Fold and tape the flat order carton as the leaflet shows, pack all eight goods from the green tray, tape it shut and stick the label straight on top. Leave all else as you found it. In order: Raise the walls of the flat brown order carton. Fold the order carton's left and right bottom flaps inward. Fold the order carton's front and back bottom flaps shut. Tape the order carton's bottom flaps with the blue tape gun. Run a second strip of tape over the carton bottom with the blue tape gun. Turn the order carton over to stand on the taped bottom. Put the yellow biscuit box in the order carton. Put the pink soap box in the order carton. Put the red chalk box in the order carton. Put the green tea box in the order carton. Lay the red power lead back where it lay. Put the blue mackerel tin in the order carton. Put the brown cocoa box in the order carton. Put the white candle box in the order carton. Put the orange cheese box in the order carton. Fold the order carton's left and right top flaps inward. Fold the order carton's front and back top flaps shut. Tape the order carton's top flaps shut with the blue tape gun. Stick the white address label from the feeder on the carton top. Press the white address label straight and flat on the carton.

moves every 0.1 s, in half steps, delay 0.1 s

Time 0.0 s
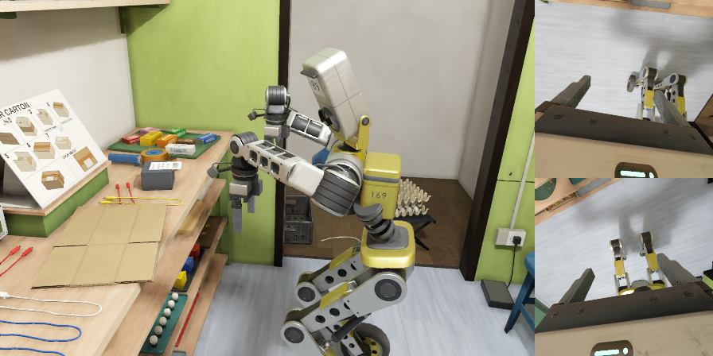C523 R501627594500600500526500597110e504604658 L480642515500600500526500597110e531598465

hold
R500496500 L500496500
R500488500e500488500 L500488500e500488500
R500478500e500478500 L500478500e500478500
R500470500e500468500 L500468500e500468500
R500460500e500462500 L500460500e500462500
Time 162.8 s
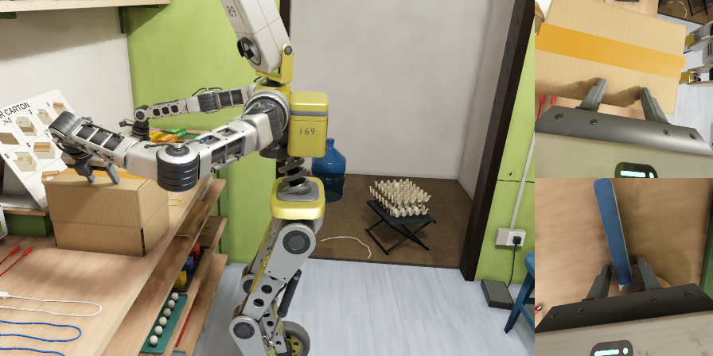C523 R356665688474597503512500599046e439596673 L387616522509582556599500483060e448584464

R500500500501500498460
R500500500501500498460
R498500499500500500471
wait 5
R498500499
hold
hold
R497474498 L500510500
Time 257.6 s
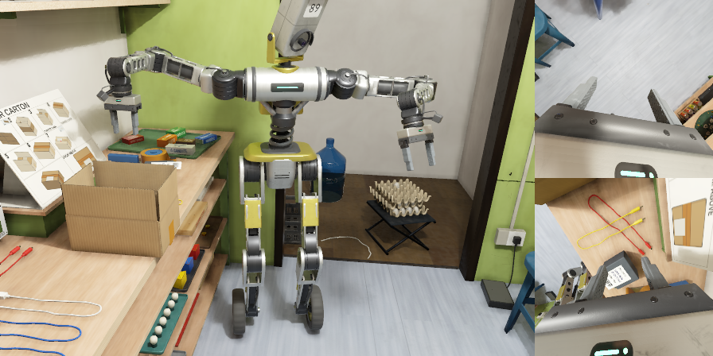C523 R374610615500600500403500524060e388558681 L616626578519591463412499452090e641580663

L500500500 B464502428
B463502426
L498500499 B464503427
B466503430
B469502436
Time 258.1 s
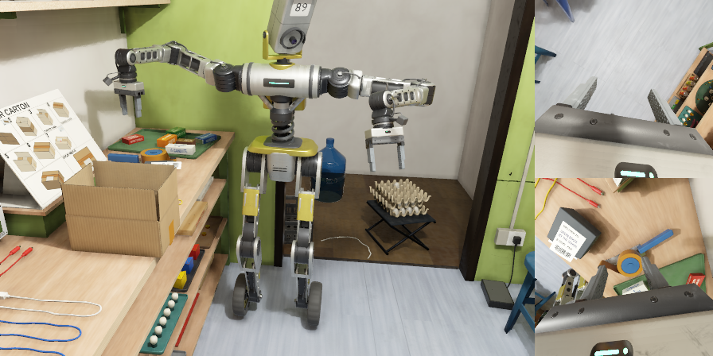C523 R364610674500600500413500549060e395558733 L587626573509591459403499478090e634580648

R501500498 B473501445
L500500500 B478501456
L503500499 B484501468
R500500496 B490500481
L501502498
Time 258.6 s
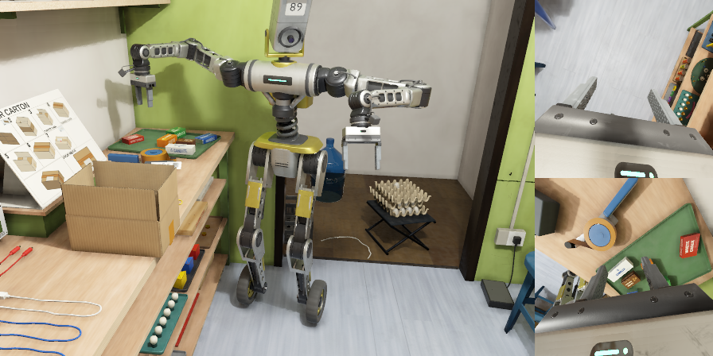C523 R367610713500600500423500564060e410558770 L569626574501591458400499495090e627580638

L502502501
R499500497
hold
L500500500
hold
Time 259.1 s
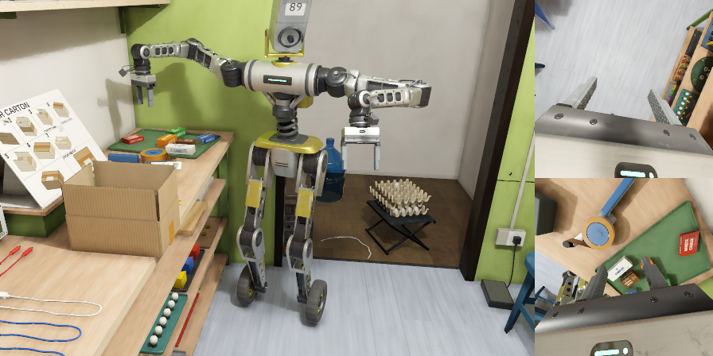C523 R366610712500600500423500564060e410558770 L569626574501591458400499495090e627579638

hold
R493508512500500500516
R483518525
R475526536
R471532543500498500500
R466538552
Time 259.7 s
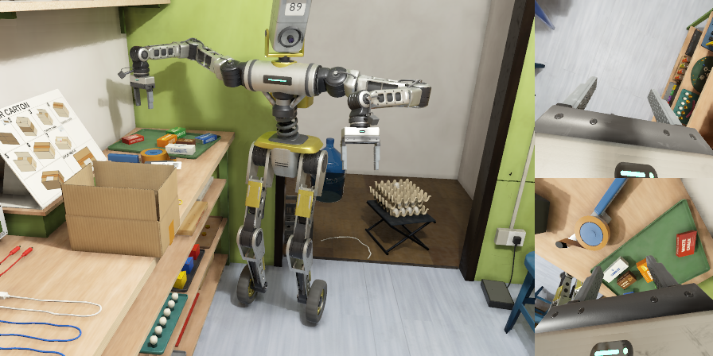C523 R363613717501600500423500564076e411558771 L569626574501591458400499495090e627579638

R460542558
R456546565
R454550568500498500500
R453552570
R451552569501498503500
